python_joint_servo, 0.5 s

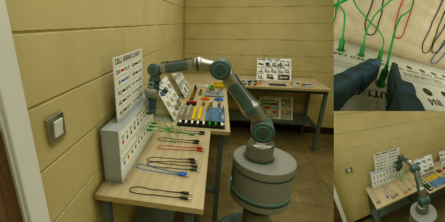R joints -2 31 68 11 78 -10, 665 68 208, 4 19 -98, -18 97 18, 18. Torso joints 28. Base. Camera 124 1365 716, 31 -89 -34, -95 -32 0
arm.servo_j([-0.033, 0.549, 1.194, 0.193, 1.355, -0.178])
arm.gripper.move(0.018)
torso.move(0.028)
base.move(0.000, 0.000, 0.000)

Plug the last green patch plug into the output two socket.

arm.servo_j([0.035, 0.471, 1.311, 0.207, 1.462, -0.790])
arm.gripper.move(0.021)
